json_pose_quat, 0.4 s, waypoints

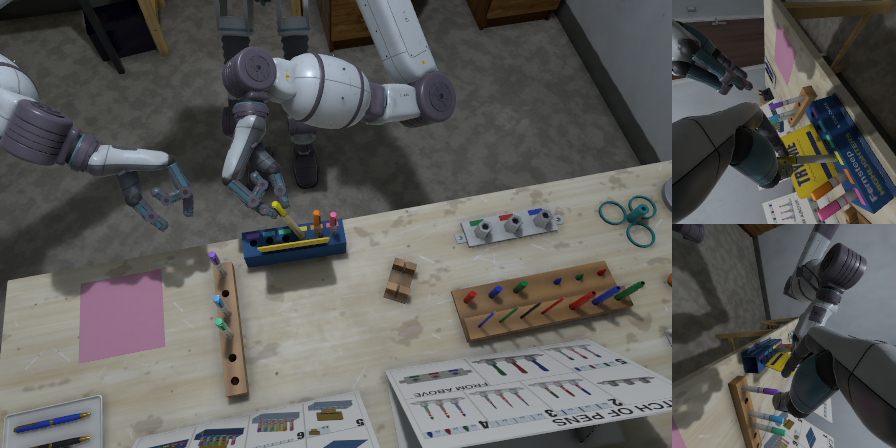R 724 -89 185, 60 37 -71, -52 85 1, 16, tips 21 32 153, 23 84 155, 9 54 93. L 695 98 163, 64 62 -45, -63 76 15, 0, tips 22 -44 153, 24 -72 154, 9 -56 79. Base. Camera 1138 203 987, -44 1 -90, 1 100 1
{"right": {"position": [0.724, -0.089, 0.185], "rotation": [0.366, -0.249, 0.890, 0.105], "gripper": 0.016, "thumb": [0.021, 0.032, 0.153], "index": [0.023, 0.084, 0.155], "middle": [0.009, 0.054, 0.093]}, "left": {"position": [0.695, 0.098, 0.163], "rotation": [0.470, -0.250, 0.813, 0.237], "gripper": 0.000, "thumb": [0.022, -0.044, 0.153], "index": [0.024, -0.072, 0.154], "middle": [0.009, -0.056, 0.079]}, "base": [0.000, 0.000, 0.000]}

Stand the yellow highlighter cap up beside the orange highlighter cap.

{"right": {"position": [0.724, -0.089, 0.186], "gripper": 0.017, "thumb": [0.021, 0.032, 0.154]}, "left": {"position": [0.694, 0.098, 0.160], "thumb": [0.027, -0.069, 0.143], "index": [0.028, -0.048, 0.145]}}
